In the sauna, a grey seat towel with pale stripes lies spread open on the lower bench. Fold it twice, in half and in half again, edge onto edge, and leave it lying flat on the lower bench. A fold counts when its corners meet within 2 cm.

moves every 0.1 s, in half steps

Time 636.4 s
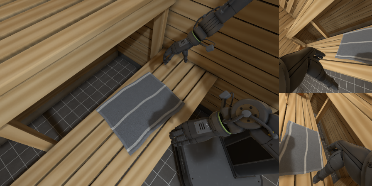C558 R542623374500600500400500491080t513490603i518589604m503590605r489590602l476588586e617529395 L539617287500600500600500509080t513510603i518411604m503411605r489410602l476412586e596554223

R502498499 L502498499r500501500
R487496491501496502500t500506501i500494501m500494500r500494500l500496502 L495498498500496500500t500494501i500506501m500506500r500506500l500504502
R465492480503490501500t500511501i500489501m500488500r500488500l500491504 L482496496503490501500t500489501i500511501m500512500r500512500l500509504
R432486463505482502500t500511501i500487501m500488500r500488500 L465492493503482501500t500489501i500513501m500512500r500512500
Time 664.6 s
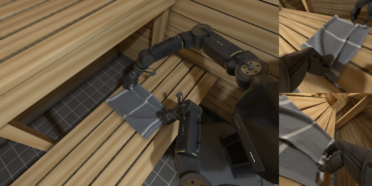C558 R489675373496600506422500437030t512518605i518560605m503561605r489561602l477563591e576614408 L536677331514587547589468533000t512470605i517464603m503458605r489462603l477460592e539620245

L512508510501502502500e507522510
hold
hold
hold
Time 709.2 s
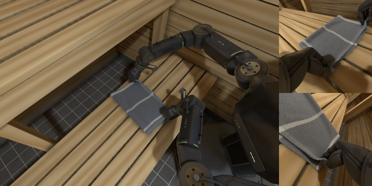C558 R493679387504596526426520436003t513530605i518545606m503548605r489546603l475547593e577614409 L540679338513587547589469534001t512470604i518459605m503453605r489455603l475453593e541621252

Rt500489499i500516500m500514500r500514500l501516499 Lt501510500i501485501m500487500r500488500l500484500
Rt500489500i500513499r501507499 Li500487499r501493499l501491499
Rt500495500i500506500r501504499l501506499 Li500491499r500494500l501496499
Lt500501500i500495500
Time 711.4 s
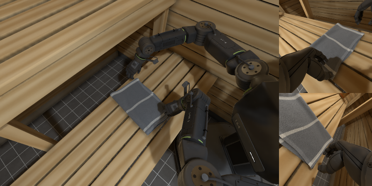C558 R493665387503596526429521432036t513515605i518564606m503564605r489564602l477566591e579610410 L539665337513588546590471531034t512484604i518437605m503437605r489437602l477435592e539607252

R504498495496456497500m500502500 L479502477490528516500m500496500e494510471
R515500486495450498500 L475502472489534517500e494518467
R527502470496448497500 L474502471488534520500e494518462
R543502456496446497500 L473502469486536521500e494506467
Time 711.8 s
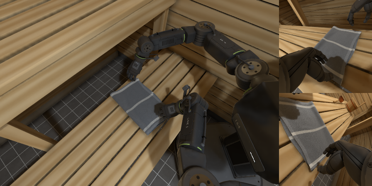C558 R496665385497597524449520416038t513514605i518565606m503565605r489566602l477567591e578611410 L535666333512592538597481517039t512486604i518435605m503435605r489435602l477433592e538609247

R550502445496446497500 L473500469486536521500e494506462
R558502439494446496500 L472500467486536521500e495512460
R561502435494446496500 L472500467488536520500e497518459
R565502433494446496500 L472500467488534520500e499528453
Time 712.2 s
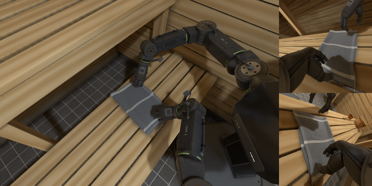C558 R504666375492598521476518405038t513514605i518565606m503565605r489566602l477567591e580610410 L531666328508595529600492498039t512486604i518435605m503435605r489435602l477433592e537610241

R566502432495446496500 L470502468488534520500e501528457
R566502432495446496500 L472502467488534520500e501526454
R566502431495448496500 L472504467486536521500e501512457
R566502431495448496500 L472504467486536521500
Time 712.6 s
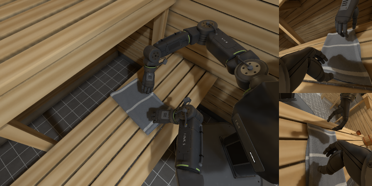C558 R513666365489598516504516401038t513514605i518565606m503565605r489566602l477567591e581610411 L526667322503598521598502480039t512486604i518435605m503435605r489435602l477433592e537614234

R566504431495446496500 L472504467486536521500
R566504432495446496500 L473504469488536520500
R565506433494446496500 L473504469488534520500
R565506433494446496500 L473506469488536520500
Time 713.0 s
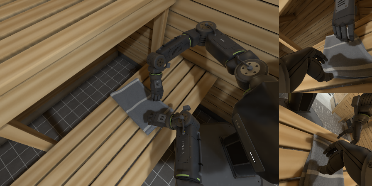C558 R523667354487599510532514406038t513514605i518565606m503565605r489566602l477567591e580611410 L521668317496599514592510461039t512486604i518435605m503435605r489435602l477433592e537612228

R563508434494446496500 L475508468488536520500
R561510435495446496500 L476510470488536520500e502480468
R558512437495448496500 L478512471487534518500e502480472
R555514440495456496500 L476514472489528517500e502482477
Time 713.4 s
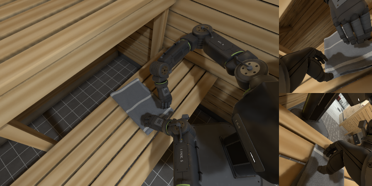C558 R533669344487599503558510419038t513514605i518565606m503565605r489566602l477567591e577614409 L517669313487599509581515444039t512486604i518435605m503435605r489435602l477433592e537609223

R552516444496466497500 L479514472491522513500
R547518451e484514490 L480516474
R540516459 L483514480
R527510473500496500500
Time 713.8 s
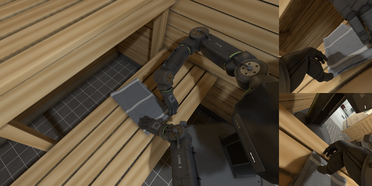C558 R539672337487599501567509426038t513514605i518565606m503565605r489566602l477567591e574617407 L514672309484598507576517438039t512486604i518435605m503435605r489435602l477433592e537607220

L495504494
L498500496
R503500496
hold
hold
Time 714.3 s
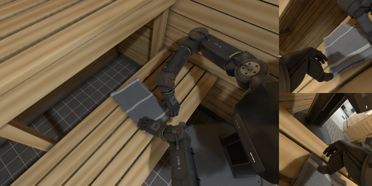C558 R541673336487599501567509427038t513514605i518565606m503565605r489566602l477567591e574617407 L513672309483598507576517437039t512486604i518435605m503435605r489435602l477433592e538608219

R502522499 L497520499
R503542501499500498500 L494542501500502500500
R503556501 L492556502
R504552503 L494554501
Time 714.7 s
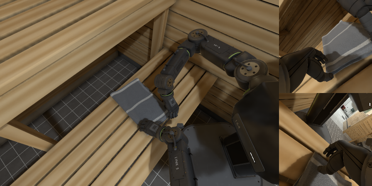C558 R541679336488599500567508426038t513514605i518565606m503565605r489566602l477567591e574619406 L512678309484598507576517437039t512486604i518435605m503435605r489435602l477433592e538611220

R503540501 L497540499
R503526501 L500526500
R502514499
hold
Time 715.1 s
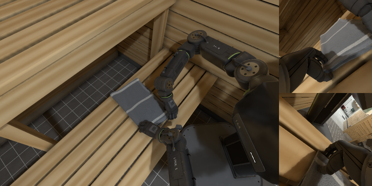C558 R541682336488599500567508426038t512514605i518565605m503565605r489566602l477567591e574621406 L512682309484598507576517437038t512486604i518435605m503435605r489435602l477433592e538615220

hold
Ri500501500 Lt502501501
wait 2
Rt500506500i500496500m500495500r500495500l500494500 Lt501495500i500505500m500505500r500505500l500506500
R500504500t500505500 L499506498
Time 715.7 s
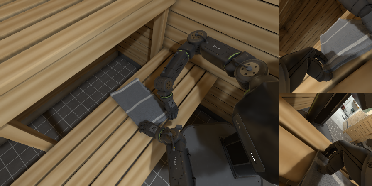C558 R541682336489599500567508426036t512514605i518564605m503563605r489563602l477564591e574621406 L512682309484599507576517437036t511486604i518437605m503437605r489437602l476436592e538615221

R500502500t501505500m500495500r500495500l500494500 L499504498i500505500m500505500r500505500l500506500
Rt501505500i500495500m500495500r500494500l500494500 L499502498i500506500m500505500r500505500l500506500
Rt501505500m500495500r500494500l500495500 Lt501495500i500506500m500505500r500505500l500505500
Rt501505500i500495500m500495500r500494500l500495500 L500502500t501495500i500506500m500506500r500505500l500505500
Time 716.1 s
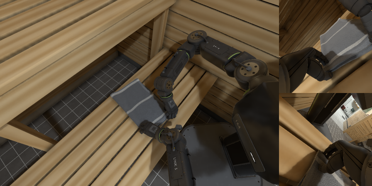C558 R541682336488599500567508426029t512517605i518561605m503557605r489556602l477557591e574621406 L512682309484598507576517437027t512483604i518444606m503443606r489443602l476443592e538615220

Rt500506500i500495500m500495500r500494500l500495500 Lt501495500i500506500m500506500r500505500l501505500
Rt500506500i500495500m500495500r500494500l500495500 Lt501495500i500506500m500506500r500505500l501505500
Rt501507500i500495500m500495500r500494500l500495500 Lt501494500i500507500m500506500r500505500l500505500
Rt501508499i500495500m500494500r500494500l500495500 Lt500494500i499507500m500506500r500505500l500505500
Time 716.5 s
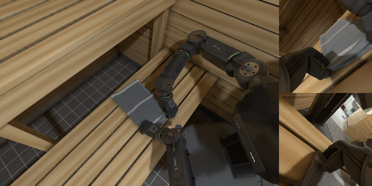C558 R541682336488599501567509426021t512520605i518555605m503551606r489549603l476551592e574621406 L512682309484598507576517437016t512478605i518450606m503449606r489449602l477449592e538615220

Rt501503499i500495500m500494500r500494500l500495500 Lt500494500i499508499m500506499r500505500l500505500
Ri500495500m500494500r500494499l501495500 L502502499t500494500i500508499m500506499r500505500l500505500
Ri500495500m500494500r500494499l501495500 L502504499t500494500i500508498m500506499r500506500l500505500
R502504499i500495500m500493499r500494500l500495500 Lt500493500i500508498m500506500r500506500l500505500
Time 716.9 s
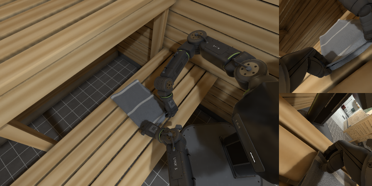C558 R541682336488599501567509426014t512520604i518550606m503545606r489542602l477545592e574621406 L512682309483598507576517437007t512474605i518455606m503454606r489456603l477455592e538615220

Ri500494500m500493499r500495500l500495500 Lt500492499i500503499m500506499r500506500l500505500
Ri500494500m500493499l500495500 Lt500494499m500507499r500505500l500504500
Ri500494500 Lt500492498i499505499m500503499
Ri500493498 Lt501486496i499508497m501504498
